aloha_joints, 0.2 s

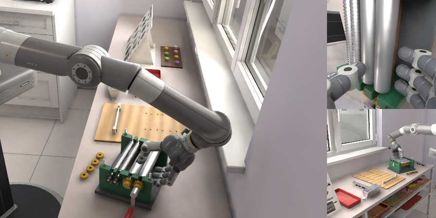R joints -13 83 -2 29 -48 138 -50, 633 138 108, -63 -11 -77, 75 13 -64, 48, tips 0 -37 175, 30 34 178, 0 34 178, -30 35 178. Torso joints 781. Base. Camera 961 -597 858, -32 78 -54, 89 44 10
[-0.229, 1.454, -0.039, 0.506, -0.841, 2.405, -0.871, 0.31, 0.000, -0.037, 0.175, 0.030, 0.034, 0.178, 0.000, 0.034, 0.178, -0.030, 0.035, 0.178, 0.781, 0.000, 0.000, 0.000]

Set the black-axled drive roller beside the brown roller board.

[-0.229, 1.462, -0.039, 0.499, -0.839, 2.400, -0.868, 0.31, 0.000, -0.036, 0.175, 0.030, 0.034, 0.178, 0.000, 0.034, 0.178, -0.030, 0.035, 0.178, 0.781, 0.000, 0.000, 0.000]
